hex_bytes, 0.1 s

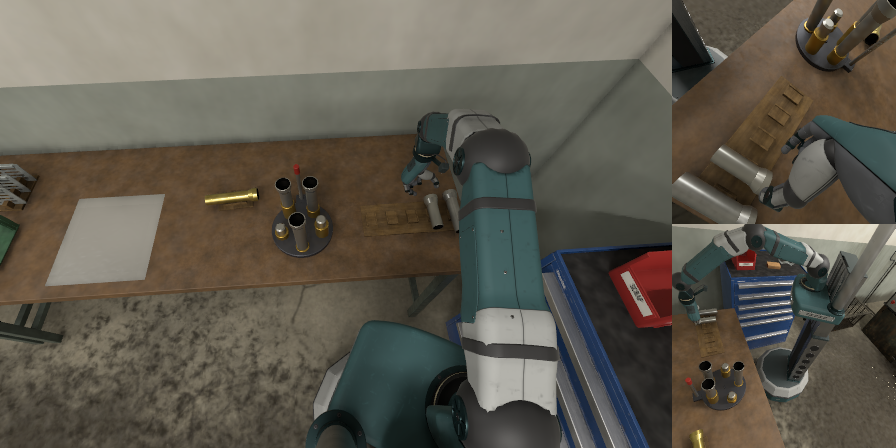R 278 795 565, 60 80 -5, -80 60 1, 37, tips 15 11 125, 15 83 126, 7 43 74. Base. Camera 1737, 0 88 48, 100 0 0

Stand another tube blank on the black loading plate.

7D67B185B7FC7E87B49D8800800800800800800800800800800800800
